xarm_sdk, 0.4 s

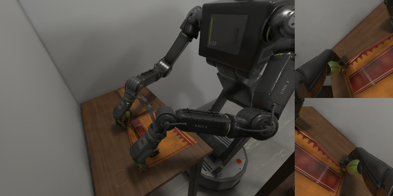R 600 -104 29, 3 0 -100, 100 8 3, 0, tips 14 41 126, 21 52 126, 3 51 126, -13 47 121, -28 49 110. L 603 112 30, 3 0 -100, -99 10 -3, 0, tips 12 -47 124, 19 -50 125, 4 -45 124, -12 -47 122, -28 -49 109. Base. Camera 655 413 549, -29 -75 -60, -88 46 -14
right.set_servo_cartesian([600.4, -104.3, 28.9, 178.5, 0.0, 94.6])
right.set_gripper_position(0)
right.move_thumb(13.8, 41.0, 125.6)
right.move_index(21.1, 51.7, 125.9)
right.move_middle(3.4, 50.6, 125.9)
right.move_ring(-12.5, 46.7, 121.2)
right.move_little(-28.0, 49.2, 109.6)
left.set_servo_cartesian([603.3, 112.2, 29.8, -178.5, 0.1, -95.6])
left.set_gripper_position(0)
left.move_thumb(12.5, -46.7, 124.3)
left.move_index(18.6, -50.1, 125.4)
left.move_middle(4.2, -45.4, 124.5)
left.move_ring(-12.5, -47.2, 121.9)
left.move_little(-27.6, -49.3, 109.3)
base.move(0.0, 0.0, 0.0)

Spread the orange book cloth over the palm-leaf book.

right.set_servo_cartesian([591.5, -104.6, 39.4, 176.4, -0.2, 94.6])
right.move_thumb(16.9, 66.5, 115.6)
right.move_index(19.6, 38.5, 120.9)
right.move_middle(4.3, 43.8, 122.6)
right.move_ring(-12.5, 47.4, 121.6)
right.move_little(-27.9, 49.6, 109.6)
left.set_servo_cartesian([592.2, 112.3, 39.1, -176.9, 0.0, -95.6])
left.move_thumb(17.2, -67.4, 115.8)
left.move_index(19.4, -36.2, 119.9)
left.move_middle(4.3, -41.5, 121.9)
left.move_ring(-12.5, -47.9, 121.9)
left.move_little(-27.5, -49.6, 109.3)
base.move(-0.1, -0.2, 0.0)
